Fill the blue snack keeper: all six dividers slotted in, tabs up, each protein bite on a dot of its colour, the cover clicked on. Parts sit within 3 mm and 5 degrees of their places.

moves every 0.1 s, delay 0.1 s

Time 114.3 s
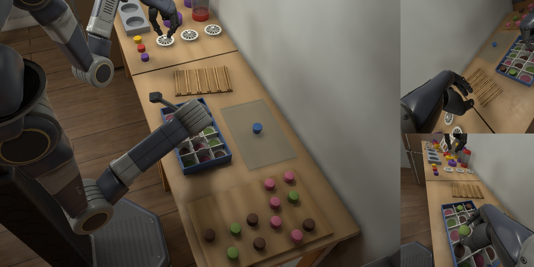C552 R483693405470595512539501592013t515527625i515567626m507544571r490540563l479540557e435670328 L469664476500600500400500506013t515467624i524439626m506439626r490460566l478461559e418668436

R486512525
R494515510
R499511501
hold
hold
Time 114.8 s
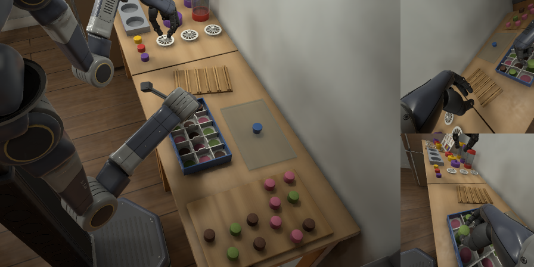C552 R477699417470595512539500592013t515527625i515567626m507544571r490540563l479540557e436670329 L469664476500600500400500506013t515467624i524439626m506439626r490460566l478461559e418668436

R499500499
hold
R499505498
R499511497
R500516498
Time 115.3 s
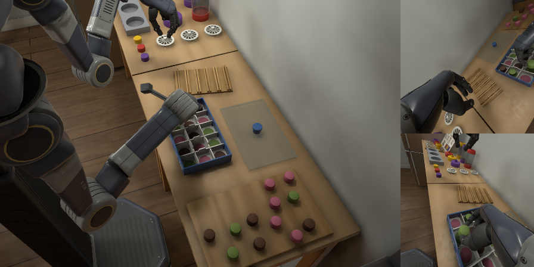C552 R477700417470595513539500592013t515527625i515567626m507544571r490540563l479540557e436670329 L469664476500600500400500506013t515467624i524439626m506439626r490460566l478461559e418668436

R500519499
R499515499
R499509499
R499504499
hold
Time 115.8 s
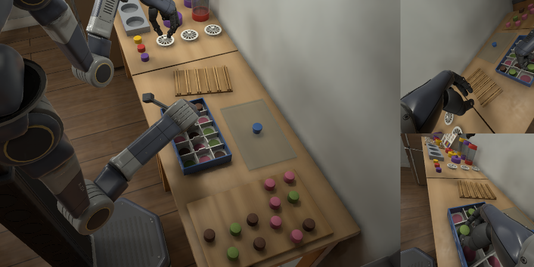C552 R477708417470595513539500592012t515528625i515567626m507544571r490540563l479540557e434671327 L469664476500600500400500506013t515467624i524439626m506439626r490460566l478461559e418668436

hold
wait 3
R499500498
hold
hold
R500500498
